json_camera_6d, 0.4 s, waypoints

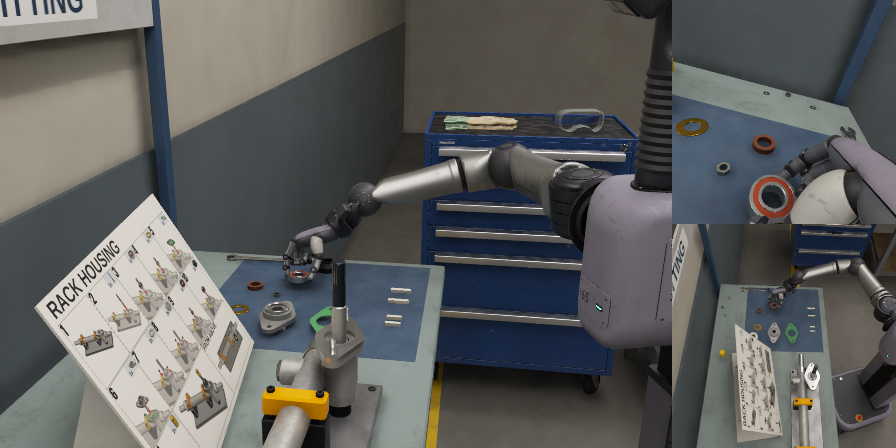R -75 100 1435, -24 95 -22, -90 -13 42, 24, tips 13 14 104, 13 63 105, 5 37 59, -8 34 53. Base. Camera 572, -1 -95 -31
{"arm": {"position": [-0.075, 0.100, 1.435], "rotation": [-0.364, -0.296, -0.883, -0.899, -0.134, 0.416], "gripper": 0.024, "thumb": [0.013, 0.014, 0.104], "index": [0.013, 0.063, 0.105], "middle": [0.005, 0.037, 0.059], "ring": [-0.008, 0.034, 0.053]}, "base": [0.000, 0.000, 0.000]}

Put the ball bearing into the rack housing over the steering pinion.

{"arm": {"position": [-0.076, 0.092, 1.432], "rotation": [-0.364, -0.297, -0.883, -0.899, -0.134, 0.416], "gripper": 0.008, "thumb": [0.014, 0.028, 0.102], "index": [0.014, 0.049, 0.102], "middle": [0.005, 0.037, 0.054], "ring": [-0.008, 0.034, 0.050]}, "base": [0.000, 0.000, 0.000]}
